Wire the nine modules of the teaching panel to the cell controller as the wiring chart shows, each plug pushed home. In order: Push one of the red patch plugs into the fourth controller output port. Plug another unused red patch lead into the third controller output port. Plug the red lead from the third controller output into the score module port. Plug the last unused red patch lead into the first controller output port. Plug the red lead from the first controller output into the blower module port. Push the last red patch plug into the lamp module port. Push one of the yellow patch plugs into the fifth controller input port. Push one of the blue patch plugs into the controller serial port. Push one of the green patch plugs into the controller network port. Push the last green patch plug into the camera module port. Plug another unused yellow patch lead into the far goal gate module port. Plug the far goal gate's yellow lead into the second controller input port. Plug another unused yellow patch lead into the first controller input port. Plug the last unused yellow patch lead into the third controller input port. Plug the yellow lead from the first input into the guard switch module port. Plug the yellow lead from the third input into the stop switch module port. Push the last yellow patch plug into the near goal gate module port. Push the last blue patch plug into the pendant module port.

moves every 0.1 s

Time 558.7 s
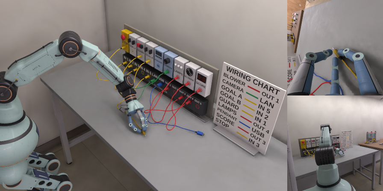C536 R500753529537562430472579555016t500484647i514508647m486508646e417652562

R500509499
R500508500
R500507500
R500506499i500503501m499503501
R501505499i500505501m499505501
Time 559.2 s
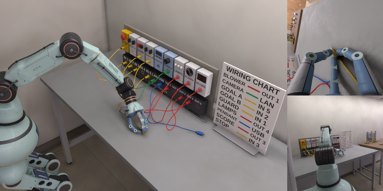C536 R500755529537561430472579554014t500484647i514503645m487504645e418654562

Rm499506502
Ri501507502m498507502
Ri501508502m498508503
Rm498509503
Rt500505500i496505502m502505503
R501505498i496503502m503503502
R501506498t500505500i500505501m501503501
R501506498t500502499i496503499m503502499
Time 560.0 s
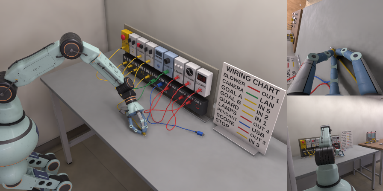C536 R500756529537561430472579554009t500488647i513502646m488502646e418654562

Rt500504496i492501496m507501496
Rt500506496i490500496m509500496
hold
Ri491501497
R500503499
R500501499
R500499499
